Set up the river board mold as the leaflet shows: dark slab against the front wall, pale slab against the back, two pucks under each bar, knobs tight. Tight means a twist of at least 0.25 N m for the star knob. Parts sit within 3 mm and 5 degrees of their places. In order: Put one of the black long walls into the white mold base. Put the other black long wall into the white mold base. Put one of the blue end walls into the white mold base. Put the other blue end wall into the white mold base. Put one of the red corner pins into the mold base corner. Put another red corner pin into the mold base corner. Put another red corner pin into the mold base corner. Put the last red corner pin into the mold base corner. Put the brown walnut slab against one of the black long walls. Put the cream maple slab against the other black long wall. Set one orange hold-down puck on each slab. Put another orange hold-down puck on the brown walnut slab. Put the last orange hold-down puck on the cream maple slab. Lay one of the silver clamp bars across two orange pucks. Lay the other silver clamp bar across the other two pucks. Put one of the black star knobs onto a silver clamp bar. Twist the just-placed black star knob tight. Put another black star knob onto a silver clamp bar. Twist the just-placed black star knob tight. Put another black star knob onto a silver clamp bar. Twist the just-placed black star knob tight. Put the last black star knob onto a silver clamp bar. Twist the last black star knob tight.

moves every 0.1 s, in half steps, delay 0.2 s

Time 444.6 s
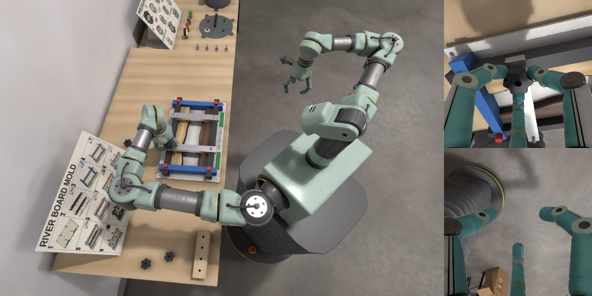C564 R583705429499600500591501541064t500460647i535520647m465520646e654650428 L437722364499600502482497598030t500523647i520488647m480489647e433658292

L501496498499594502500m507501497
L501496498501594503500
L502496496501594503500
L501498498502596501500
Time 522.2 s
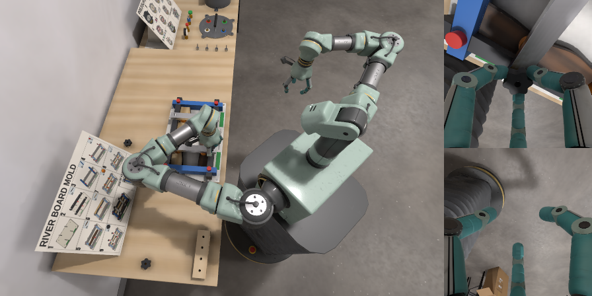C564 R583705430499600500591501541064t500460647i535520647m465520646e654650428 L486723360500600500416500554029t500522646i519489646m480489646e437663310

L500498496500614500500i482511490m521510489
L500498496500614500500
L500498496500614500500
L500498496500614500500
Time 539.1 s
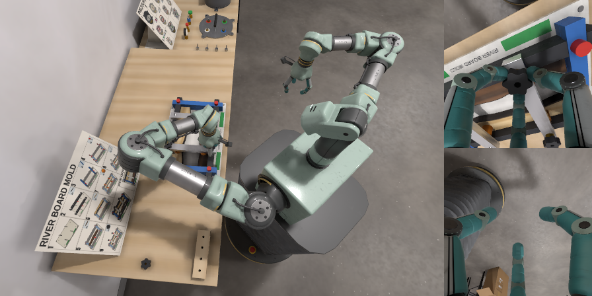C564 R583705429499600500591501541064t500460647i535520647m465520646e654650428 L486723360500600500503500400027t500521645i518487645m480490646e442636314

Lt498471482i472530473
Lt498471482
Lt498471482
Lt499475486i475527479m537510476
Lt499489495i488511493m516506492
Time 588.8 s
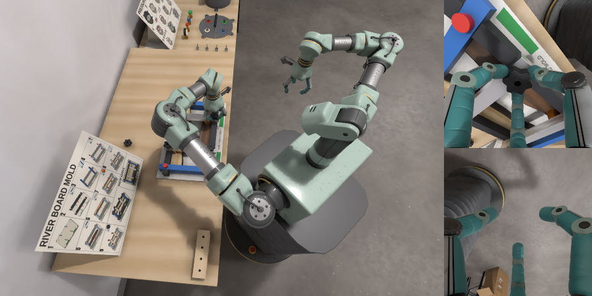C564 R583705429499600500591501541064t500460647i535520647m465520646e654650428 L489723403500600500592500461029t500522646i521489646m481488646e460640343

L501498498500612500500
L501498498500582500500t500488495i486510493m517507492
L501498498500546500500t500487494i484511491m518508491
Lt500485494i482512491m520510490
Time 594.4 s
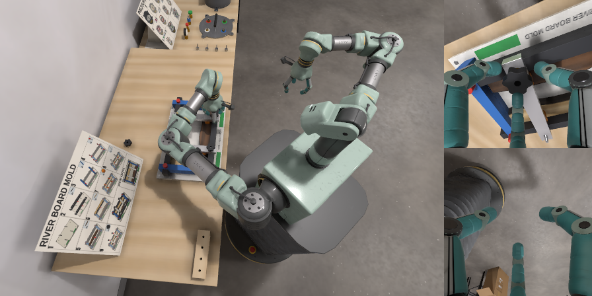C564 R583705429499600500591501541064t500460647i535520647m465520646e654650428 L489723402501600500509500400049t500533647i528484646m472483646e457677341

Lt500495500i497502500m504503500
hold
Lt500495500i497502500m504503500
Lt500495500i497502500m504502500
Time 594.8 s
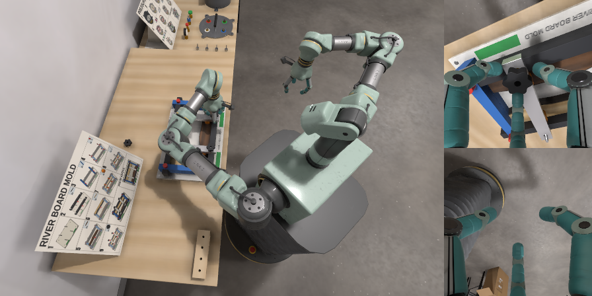C564 R583705430499600500591501541064t500460647i535520647m465520646e654650428 L489723402501600500508500400044t500529647i527485646m474485646e457677341

Lt500495500i497502500m504502500
Lt500495500i497502500m504502500
Lt500495500i497502501m504502500
Lt500501500i497502501m504503500
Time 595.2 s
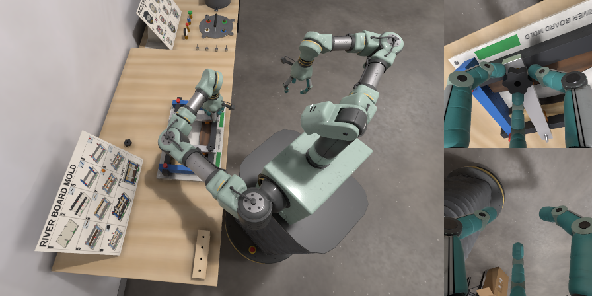C564 R583705430499600500591501541064t500460647i535520647m465520646e654650428 L489723402501600500508500400034t500524647i523487646m479488646e457677341

Li496502501m499500500
Lt500494498i495503498m505503498
Lt500480492i480511488m521512488
Lt500474487i472516481m530517481
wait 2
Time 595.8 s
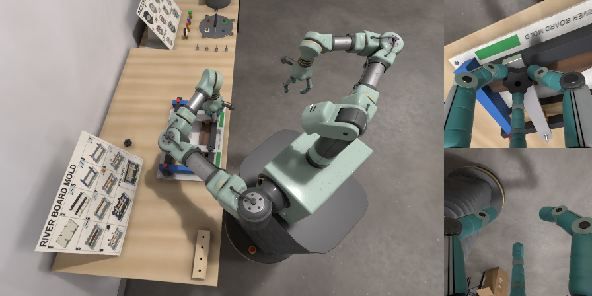C564 R583705430499600500591501541064t500460647i535520647m465520646e654650428 L489723402501600500508500400028t500521647i519489646m481489646e457677341

L499496497500526500500t500477488
L499496497500554500500
L499496497500578500500
L500496496502584501500
L500496496502584501500
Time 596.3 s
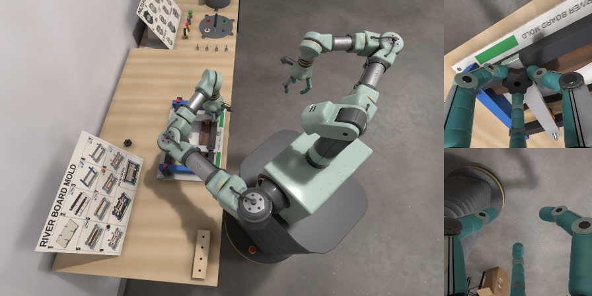C564 R583705430499600500591501541064t500460647i535520647m465520646e654650428 L489723402500600500491500400027t500521646i519489646m481489646e457676341

L500494496501584498500
L500494496500584500500
L500496496500586500500e499484502
L500496496500586500500
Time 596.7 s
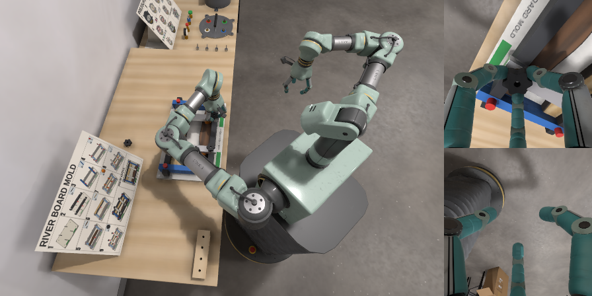C564 R583705430499600500591501541064t500460647i535520647m465520646e654650428 L489723402500600500451500413027t500521646i519488646m481489646e455672341

L500496496500586500500
L500496496500584500500t500475486i472517481m530517479
L500496496500584500500t500472484i469519477m534519475
L500496496500584500500t500475486i472517481m531517479
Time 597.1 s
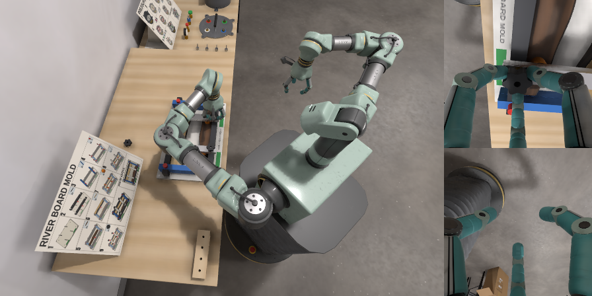C564 R583705430499600500591501541064t500460647i535520647m465520646e654650428 L489723402500600500413500452027t500521646i519488646m481489646e455669341

L500496496500586500500t500473485i469519478m534519476
L500496496500586500500t500470482i466521474m536521472
L500496496500586500500t500469481i465521472m538521470
L500496496498584499500m538521469
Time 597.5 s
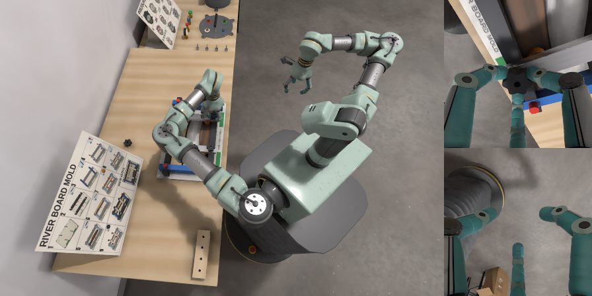C564 R583705430499600500591501541064t500460647i535520647m465520646e654650428 L489723403500600500400500498027t500520646i519488646m481489646e455665341

L498494495498584499500
L500494496500584500500
L500494496500586500500
L500496496500586500500
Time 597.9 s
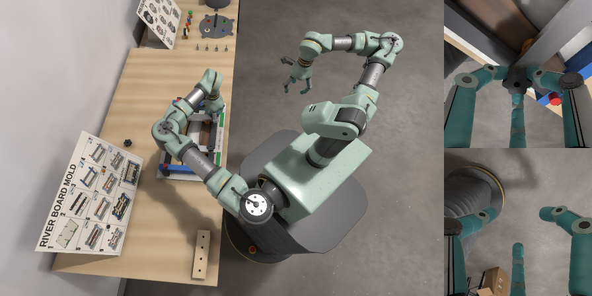C564 R583705430499600500591501541064t500460647i535520647m465520646e654650428 L489723403500600499411500545027t500520646i519488646m481489646e455662341

L500496496500586500500
L501496494500584500500
L501496494500584500500
L501496494500584500500
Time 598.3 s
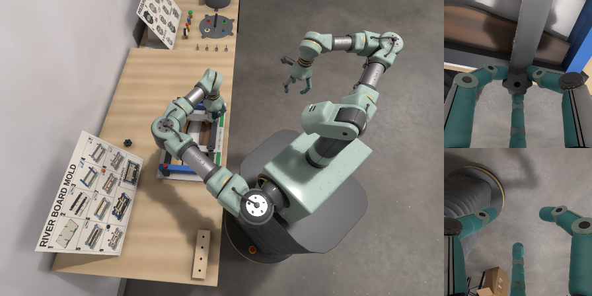C564 R583705430499600500591501541064t500460647i535520647m465520646e654650428 L489723403500600499443500582027t500520646i519488646m481489646e455659341

L501494494500586500500
L501494494500586500500
L499494493500586500500e504492505
L499496493500584500500
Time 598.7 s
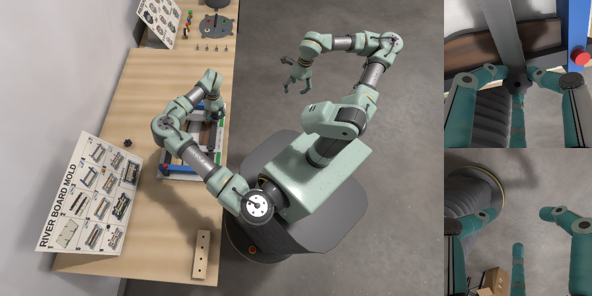C564 R583705430499600500591501541064t500460647i535520647m465520646e654650428 L489723403500600500488500599027t500520646i519489646m481489646e455656341

L499496493500584500500
L498496495500584500500
L498496495500586500500
L498496495500586500500
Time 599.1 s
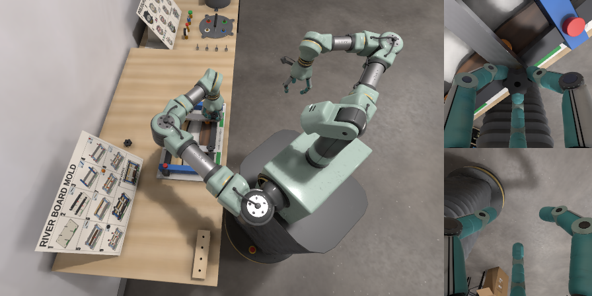C564 R583705430499600500591501541064t500460647i535520647m465520646e654650428 L489723403500600500536500593027t500520646i519489646m481489646e455654341

L498494495500586500500
L498494495500584500500
L497494496500584500500
L497494496502584501500
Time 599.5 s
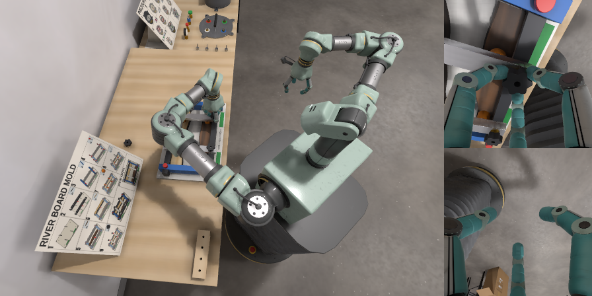C564 R583705430499600500591501541064t500460647i535520647m465520646e654650428 L490723403500600500576500565027t500520646i519489646m482489646e456651341

L496492495502586501500
L496492495502586501500
L496492495500586500500
L497492496499584502500
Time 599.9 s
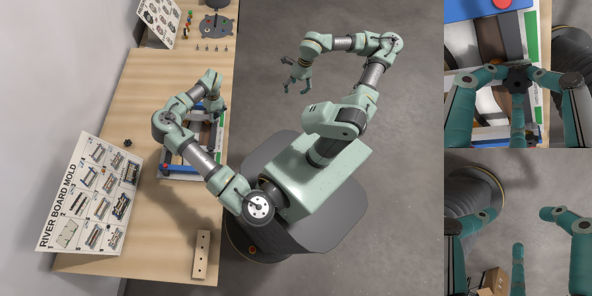C564 R583705430499600500591501541064t500460647i535520647m465520646e654650428 L490723403500600500596500529027t500520646i519489646m482489646e456649341

L497492496500584500500t500468480i465521473m538520469
L497492496502584501500
L497492496502582501500
L500498496500498500500
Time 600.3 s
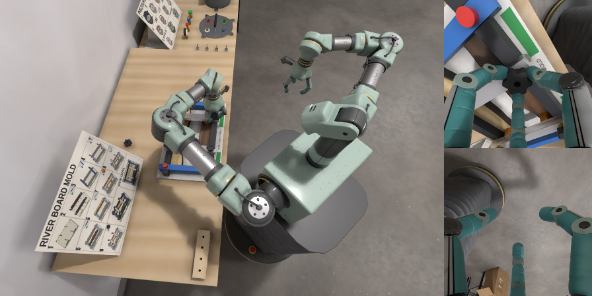C564 R583705430499600500591501541064t500460647i535520647m465520646e654650428 L490723403500600500597500475027t500520646i519488646m481489646e457647342

Li467523474m539518470
hold
hold
hold
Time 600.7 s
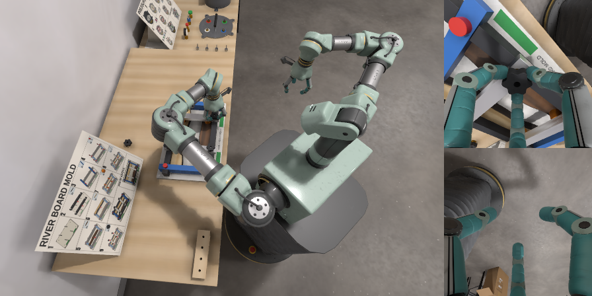C564 R583705430499600500591501541064t500460647i535520647m465520646e654650428 L490723403500600500594500465027t500520646i519489646m482488646e457647342

L501496498500506500500t500470482i465519475m535521472
L499496497500514500500t500475486i471515482m530517479
L499496497500518500500t500477488i473514484m528516482
L499496497500520500500
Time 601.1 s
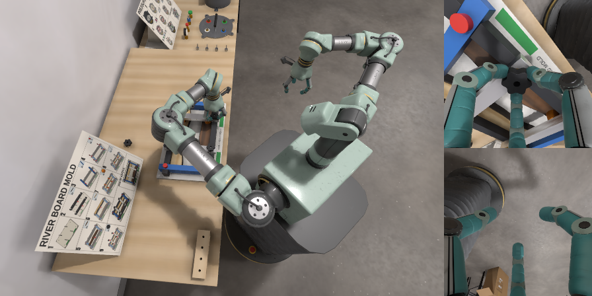C564 R583705429499600500591501541064t500460647i535520647m465520646e654650428 L490723402500600500595500469027t500520646i520489646m483487646e457647342

L499496497500522500500t500474485i470517480m532517477
L499496497500522500500t500471483i467520477m535519473
L499496497500522500500t500469480i465522473m539520469
L500496496500522500500
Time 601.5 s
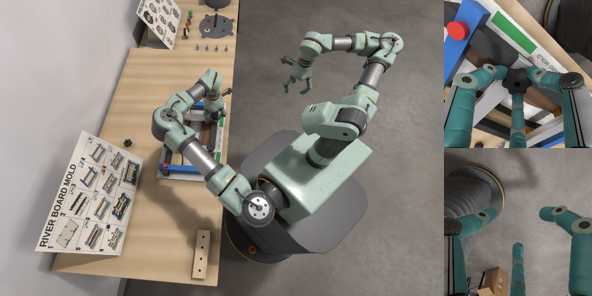C564 R583705430499600500591501541064t500460647i535520647m465520646e654650428 L490723403500600500591500458027t500520646i519487646m481489646e457646342

L500496496500522500500i467523473m540518469
L500498496501522498500i468524474
L498498495501518498500
L498496495501514498500
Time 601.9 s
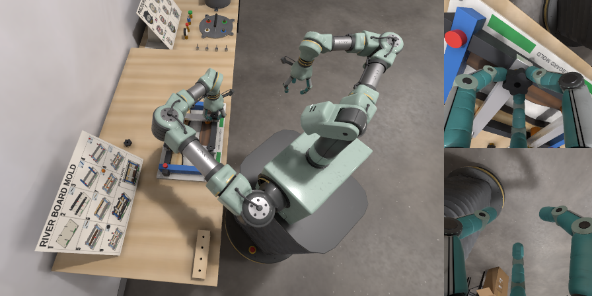C564 R583705430499600500591501541064t500460647i535520647m465520646e654650428 L490723403500600500586500449027t500520646i517486646m480490646e458646342

L498496495500512500500t500469481i469525474m541516469
L498496495500510500500
L498496495500510500500
L498496495500510500500i470526474m542515469
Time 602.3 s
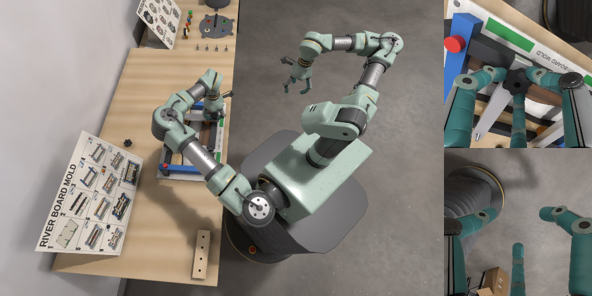C564 R583705430499600500591501541064t500460647i535520647m465520646e654650428 L490723403501600500581499442027t500520646i517486646m480490646e458646342

L498496495500510500500
L497496496500510500500
L497496496500510500500
L497496496500510500500i470527474m542514469
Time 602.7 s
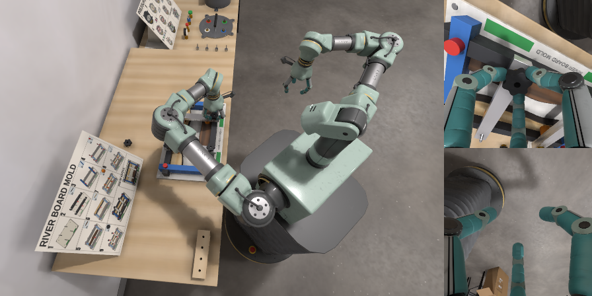C564 R583705430499600500591501541064t500460647i535520647m465520646e654650428 L490723403500600500579500438027t500520646i517486646m480490646e458646342

L500498496500500500500
hold
hold
hold
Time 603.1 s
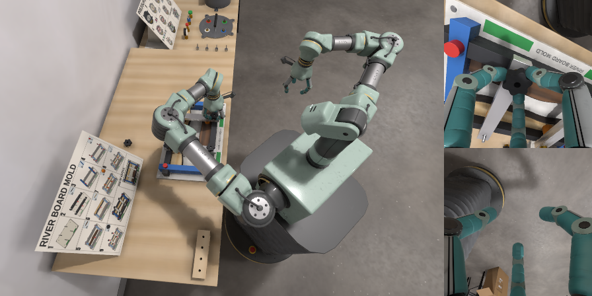C564 R583705430499600500591501541064t500460647i535520647m465520646e654650428 L490723402500600500578500437027t500520646i517486646m480490646e458645342

Lt499469481i470528474m542514468
Lt499476487i474519482m534515477
Lt500491497i491508496m513504495
Lt500501500i501500500m500499500
Lt500502500i502499500m499499500
Lt500503500i503499500m498498500
L499498497t500503500i503499500m497498500
Lt500513500i511496500m491494500
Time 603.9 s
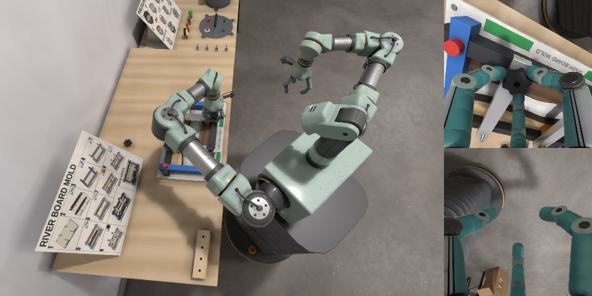C564 R583705430499600500591501541064t500460647i535520647m465520646e654650428 L490723402500600500578500438031t500522646i519485646m478489647e458645342

Li510497500
hold
Li503500500
hold
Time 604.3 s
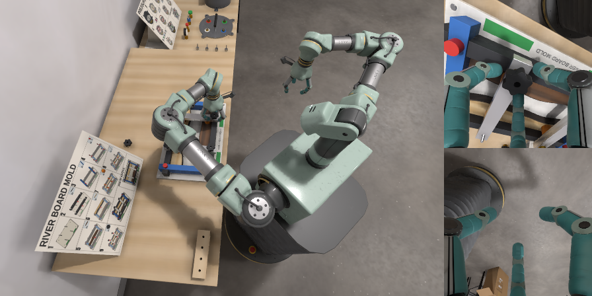C564 R583705430499600500591501541064t500460647i535520647m465520646e654650428 L490723402500600499578499437050t500533646i528482647m471484647e458646342

hold
L500494496500494500500
L500490496500490500500
L499484497502482501500
L499478497502478501500
